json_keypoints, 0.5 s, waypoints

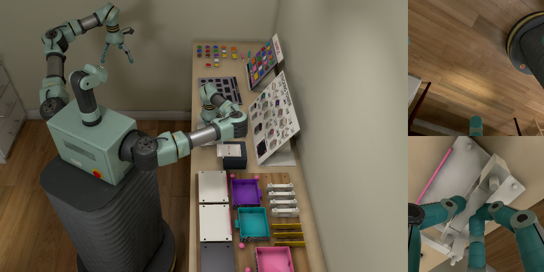R 533 -231 96, 7 -5 -100, -70 70 -8, 7, tips 0 -21 146, 4 5 144, -6 4 143. L 561 329 308, 0 0 -100, 0 -100 0, 142, tips 0 82 147, 71 -41 147, -71 -41 147. Base. Camera -588 -769 1391, 60 31 -74, 48 -88 2
{"right": {"points": [524.9, -225.4, 215.4, 542.2, -240.9, 96.9, 523.2, -222.0, 94.7], "thumb": [0.0, -20.6, 145.5], "index": [4.2, 5.2, 144.3], "middle": [-5.5, 4.4, 142.7]}, "left": {"points": [561.0, 329.1, 428.2, 560.8, 247.9, 308.3, 560.7, 410.0, 308.1], "thumb": [0.0, 82.0, 146.6], "index": [71.1, -41.0, 146.5], "middle": [-71.1, -41.0, 146.5]}, "base": [0.0, 0.0, 0.000]}

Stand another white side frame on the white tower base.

{"right": {"points": [506.5, -250.2, 214.6, 540.3, -249.5, 97.0, 493.0, -245.9, 93.1], "thumb": [0.0, 9.8, 126.8], "index": [-25.7, -14.9, 113.2], "middle": [22.7, -13.6, 115.7]}, "left": {"points": [561.2, 329.6, 427.9, 561.1, 248.5, 308.0, 561.0, 410.6, 307.9]}, "base": [0.3, 0.3, 0.001]}
